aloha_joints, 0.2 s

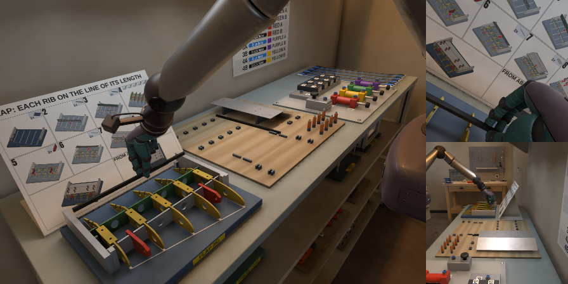R joints -57 56 -35 84 14 17 35, 601 312 89, -1 4 -100, 100 -7 -1, 1, tips 15 38 125, 24 53 126, 6 55 125, -10 43 56, -22 42 51. Torso joints 765. Base. Camera 76 590 444, 63 -62 -46, -72 -69 -7
[-0.998, 0.978, -0.610, 1.471, 0.247, 0.299, 0.614, 0.01, 0.015, 0.038, 0.125, 0.024, 0.053, 0.126, 0.006, 0.055, 0.125, -0.010, 0.043, 0.056, -0.022, 0.042, 0.051, 0.765, 0.000, 0.000, 0.000]

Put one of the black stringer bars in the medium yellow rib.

[-0.998, 0.985, -0.615, 1.470, 0.248, 0.292, 0.619, 0.00, 0.017, 0.053, 0.119, 0.022, 0.044, 0.122, 0.005, 0.049, 0.122, -0.011, 0.043, 0.056, -0.022, 0.042, 0.051, 0.765, 0.000, 0.000, 0.000]
